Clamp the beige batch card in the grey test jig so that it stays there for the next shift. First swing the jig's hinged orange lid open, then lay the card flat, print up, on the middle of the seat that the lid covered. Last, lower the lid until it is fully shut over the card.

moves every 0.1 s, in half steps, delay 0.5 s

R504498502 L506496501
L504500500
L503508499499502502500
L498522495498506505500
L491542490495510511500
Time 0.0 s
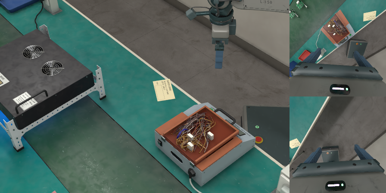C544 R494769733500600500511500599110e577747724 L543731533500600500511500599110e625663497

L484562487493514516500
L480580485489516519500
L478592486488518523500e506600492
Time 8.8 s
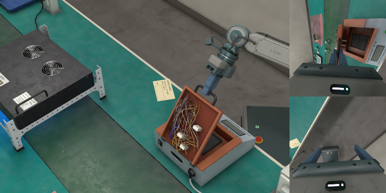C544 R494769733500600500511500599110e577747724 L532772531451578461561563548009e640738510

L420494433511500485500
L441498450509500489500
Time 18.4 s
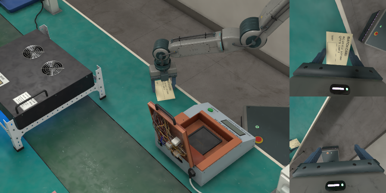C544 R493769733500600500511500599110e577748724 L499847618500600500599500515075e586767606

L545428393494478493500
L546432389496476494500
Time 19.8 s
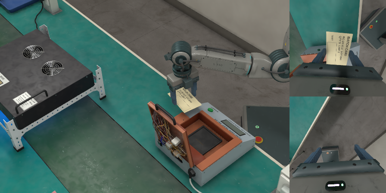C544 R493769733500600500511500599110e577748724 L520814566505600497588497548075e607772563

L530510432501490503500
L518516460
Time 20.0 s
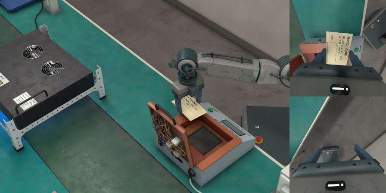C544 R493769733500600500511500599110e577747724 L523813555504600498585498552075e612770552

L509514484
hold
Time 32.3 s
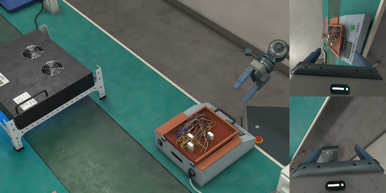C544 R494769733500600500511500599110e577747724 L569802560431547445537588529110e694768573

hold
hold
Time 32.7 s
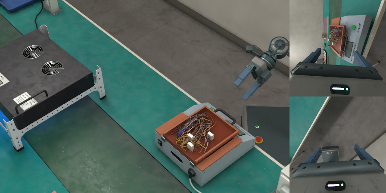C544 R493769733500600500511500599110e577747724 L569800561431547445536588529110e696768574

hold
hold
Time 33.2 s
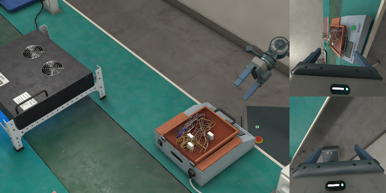C544 R493769733500600500511500599110e577747724 L569800561431547445536588529110e696768574

done
